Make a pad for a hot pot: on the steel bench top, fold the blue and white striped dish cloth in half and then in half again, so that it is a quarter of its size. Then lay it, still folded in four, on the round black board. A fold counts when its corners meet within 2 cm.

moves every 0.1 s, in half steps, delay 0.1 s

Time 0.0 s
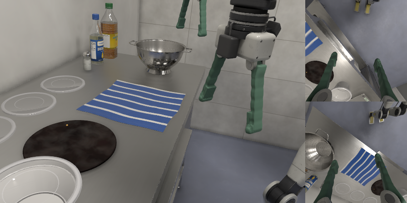C526 R533548491500600500547500412124e570444549 L537564365500600500547500412124e596472328

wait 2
R498500500
R496500502498500500500
R494500503
R493500505496498500500
R491500505496498500500
R489500505494498499500
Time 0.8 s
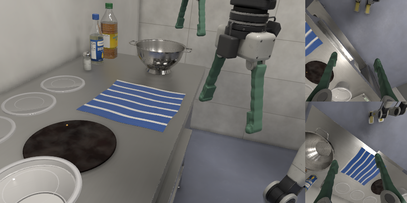C526 R531548492500600498547499412124e571445550 L537564365500600500547500412124e596472328

R489502505494498499500
R485502508492498501500
R485504510492496501500
R483504510490496501500
R481506510490496501500
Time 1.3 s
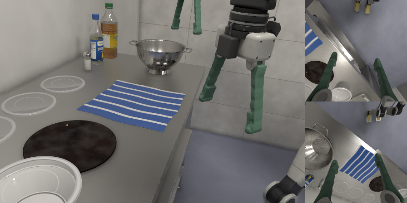C526 R528548494500600491549492413124e572450555 L537564365500600500547500412124e596472328

R481508510488494499500
R481510510488494499500
R479510510488492501500e504540522
R479514508486492502500e504544522
R479516506486490502500e500550520
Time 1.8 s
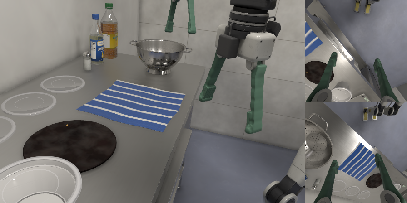C526 R523550496501598480554483418124e574460561 L537564365500600500547500412124e596472328

R478520504486488502500e498550518
R476522503484488502500e498550516
R478524501484488502500e495554513
R477528497484486504500e493554509
R479530490482482504500e489558505
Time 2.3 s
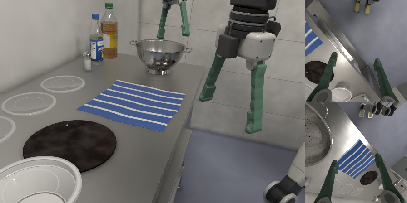C526 R517556498503594466563472427124e574473566 L537564365500600500547500412124e596472328

R478532486482482504500e486560504
R478534480483480506500e481560496
R477536476483478506500e477558493
R479534472483478506500
R478536466485476508500
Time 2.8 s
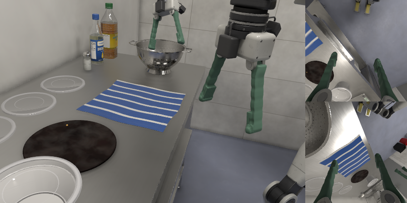C526 R511565493507587451576464446124e569489566 L537564365500600500547500412124e596472328

R477536460485474510500e465554478
R477534454483474510500e467546474
R474532447481470512500e456544465
R478532444485468512500e457542459
R478526444487470514500e457530459
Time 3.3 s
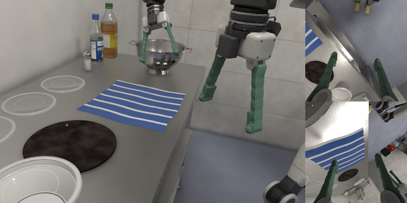C526 R505574482514579441589464472124e560504559 L537564365500600500547500412124e596472328

R479524442488468515500e457528455
R479520440488468515500e456522451
R479516438490468517500e454514447
R477512438490466519500e453508443
R475506440492466519500e453500439
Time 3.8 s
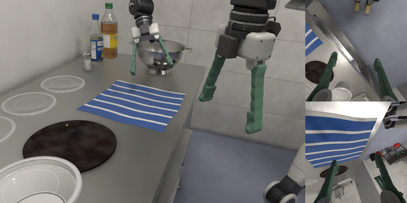C526 R499580467522574437597475505124e547511546 L537564365500600500547500412124e596472328

R475502442492466521500e453496439
R476498444495466523500e459488440
R476496448497466523500e461482438
R475494457499466524500e461476440
R474496469503464526500e469472443
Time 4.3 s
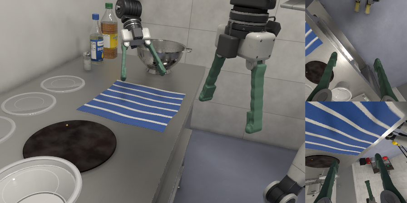C526 R492580451528575440593495537124e535509529 L537564365500600500547500412124e596472328

R476500483507462527500e474466447
R478506499511462529500e481466458
R479508512513462529500e486466467
R476508523515464526500e486464469
R473506531515466524500e487462473
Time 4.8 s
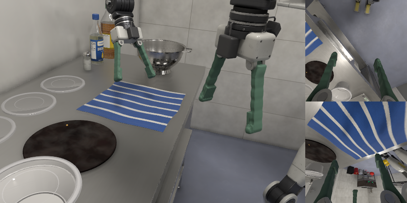C526 R486581448526585455573513568124e528500516 L537564365500600500547500412124e596472328

R468502536515466522500e491462473
R463498543515468522500
R461496549514470520500
R460494553512472519500
R460492551512476517500e494472485
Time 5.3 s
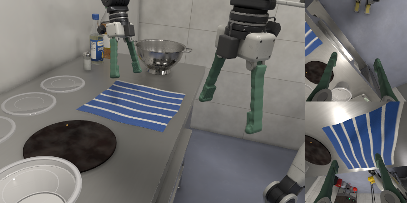C526 R477581459519595474545515588124e526491510 L537564365500600500547500412124e596472328

R460490551512478515500e500472486
R461486549512478513500e500476484
R465486548511480511500e500482486
R467482546509482511500e503484492
R469478544509484511500e499482492
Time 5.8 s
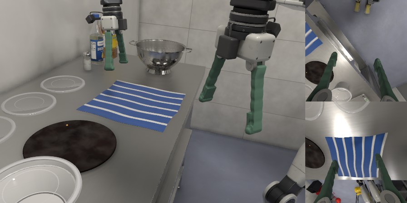C526 R467578472511599487523511597124e525485505 L537564365500600500547500412124e596473328

R472482539509486509500e503482490
R476488539509486507500
R476480533507488507500
R479484531509490507500
R483484526507490507500
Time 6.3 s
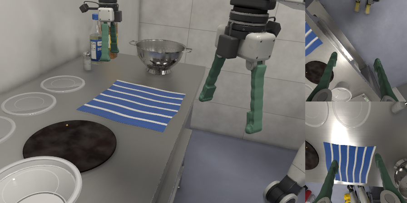C526 R460573483504600494509505599124e525481503 L537564365500600500547500412124e596472328

R486486522507492505500
R490490517504494504500
R491492511502496502500
R495494509502498502500
hold
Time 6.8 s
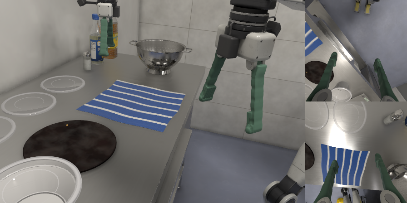C526 R456570489500600499502501600124e525479503 L537564365500600500547500412124e596472328

hold
hold
R500508504500486500460
R503516508500470500460
R508524515500456500460
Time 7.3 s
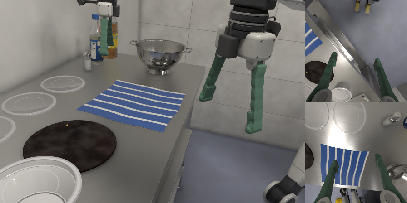C526 R456570489500600500498500600124e526479504 L537564365500600500547500412124e596472328

R510528519500444500460
R511532523500434500460
R511536523500428500460
R513538523500426500460
R513536523500426500469
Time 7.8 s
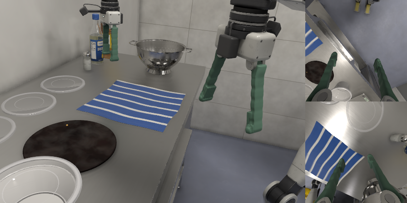C526 R459578494500600500447500585071e527480510 L537564365500600500547500412124e596472328

R511532523500432500500
R510528519500442500500e504516522
R508522513500456500500e502520518
R505516509500470500500
R502508504500484500500
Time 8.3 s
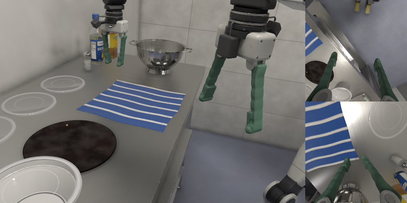C526 R461586500500600500409500542040e528483516 L537564365500600500547500412124e596472328

hold
hold
R502520498500496500500
R504542496500490500500
R506560495500488500500e496540500
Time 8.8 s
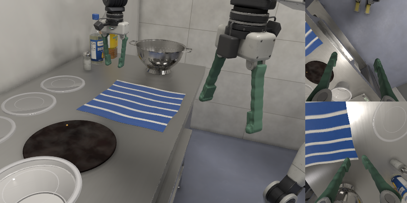C526 R462588500500600500406500534040e529485516 L537564365500600500547500412124e596472328

R504566496500488500500
R502560500
R500546498e498538496
R500534498
R502526500
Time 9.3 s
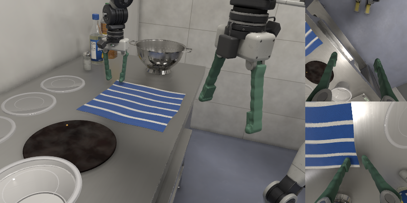C526 R463604499500600501404500527040e527495514 L537564365500600500547500412124e596472328

R500514500
hold
hold
hold
hold
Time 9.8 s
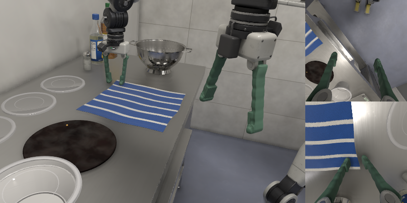C526 R463606499500600500404500527040e527497514 L537564365500600500547500412124e596472328

R514508496500500500460
R527506493
R524506495500500502500
R514506498
hold
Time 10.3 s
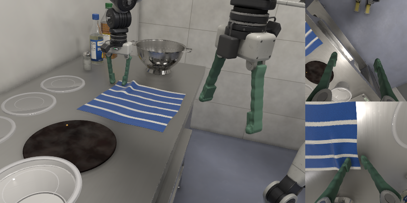C526 R467606498500600500404500527029e529496518 L537564365500600500547500412124e596472328

hold
hold
hold
hold
R512486499
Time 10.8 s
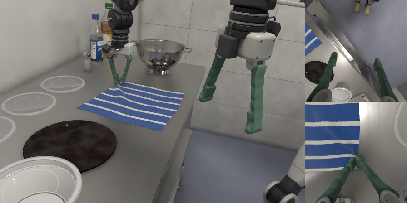C526 R467606498500600500404500527002e529496519 L537564365500600500547500412124e596472328

R523470493
R537454490
R549446488
R557442487
R561444485
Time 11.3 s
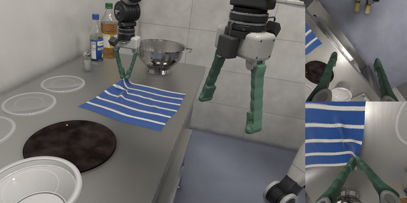C526 R474597496499600500404499527002e533491528 L537564365500600500547500412124e596472328

R565450485
R569454484e524478535
R567458484e523472530
R563462485500498496500e520476520
R553472488
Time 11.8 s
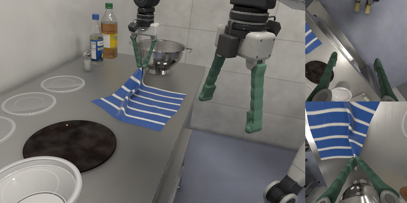C526 R491584492498600500404499527002e541485539 L537564365500600500547500412124e596472328

R535480490
R517490494
R506498499
hold
hold
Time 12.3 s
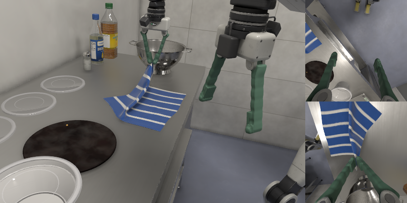C526 R500579490500600500403500526002e544483542 L537564365500600500547500412124e596472328

hold
hold
hold
R515496486
R529494473e500484498
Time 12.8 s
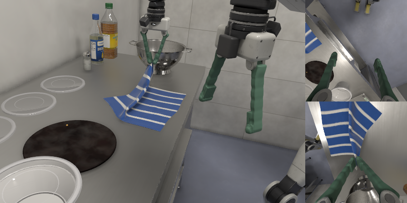C526 R500579490500600500403500526002e543483542 L537564365500600500547500412124e596472328

R542494463e497480490
R550500460e495490491
R553520468e498502498
R554544478
R551554486
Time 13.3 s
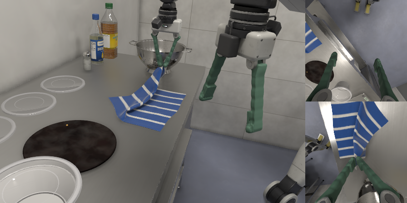C526 R511580481500600500403500526002e543480541 L537564365500600500547500412124e596472328

R543552487
R539556491
R531552492
R521548494
R514544496
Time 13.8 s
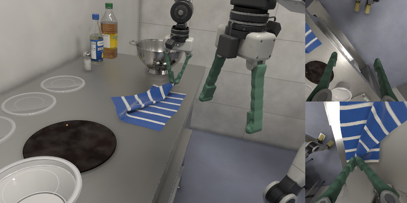C526 R522595478500600500403500526002e541486540 L537564365500600500547500412124e596473328

R510538499
R508532499
R504518498
hold
hold
